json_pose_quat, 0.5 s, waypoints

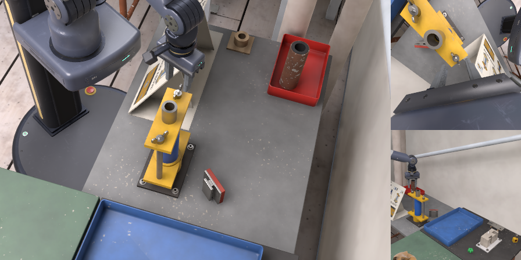R 465 25 1047, -1 0 -100, -99 -13 1, 45. Base. Camera 1044 -571 2080, -36 42 -83, 70 72 6
{"arm": {"position": [0.465, 0.025, 1.047], "rotation": [0.005, 0.753, -0.658, -0.003], "gripper": 0.045}, "base": [0.000, 0.000, 0.000]}

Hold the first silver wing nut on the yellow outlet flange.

{"arm": {"position": [0.463, 0.028, 0.999], "rotation": [0.002, 0.766, -0.643, -0.002]}}
